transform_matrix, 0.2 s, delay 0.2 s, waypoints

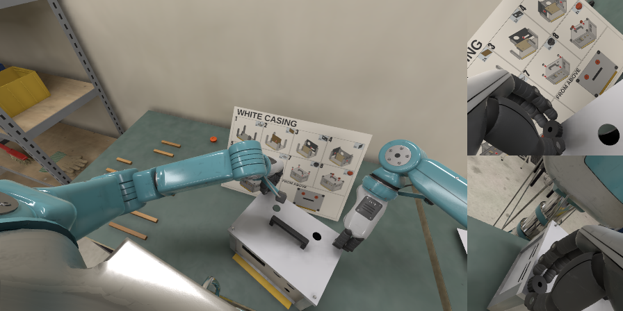R 394 -111 1010, 0 1 -100, -95 30 0, 23, tips 15 27 124, 24 64 125, 6 65 125. L 445 109 1011, -1 -1 -100, -99 14 0, 23, tips 15 -27 124, 24 -64 126, 7 -65 125. Base. Head 28 48. Camera 97 38 1515, 59 32 -74, 47 -88 0
right matrix: -0.301 -0.954 0.003 0.394 -0.954 0.301 0.012 -0.111 -0.012 0.000 -1.000 1.010; gripper: 0.023; thumb: 0.015 0.027 0.124; index: 0.024 0.064 0.125; middle: 0.006 0.065 0.125
left matrix: -0.138 -0.990 -0.006 0.445 -0.990 0.138 -0.008 0.109 0.009 0.005 -1.000 1.011; gripper: 0.023; thumb: 0.015 -0.027 0.124; index: 0.024 -0.064 0.126; middle: 0.007 -0.065 0.125
base: 0.000 0.000 0.000
head: 0.492 0.831

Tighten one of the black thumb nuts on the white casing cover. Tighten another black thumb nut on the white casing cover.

right matrix: -0.314 -0.949 0.001 0.394 -0.949 0.314 0.002 -0.111 -0.002 0.000 -1.000 1.010; gripper: 0.002; thumb: 0.018 0.055 0.114; index: 0.022 0.050 0.120; middle: 0.005 0.052 0.120
left matrix: -0.149 -0.989 -0.001 0.445 -0.989 0.149 0.000 0.109 0.000 0.001 -1.000 1.010; gripper: 0.004; thumb: 0.017 -0.043 0.120; index: 0.022 -0.055 0.123; middle: 0.006 -0.057 0.122
base: 0.000 0.000 0.001
head: 0.484 0.830
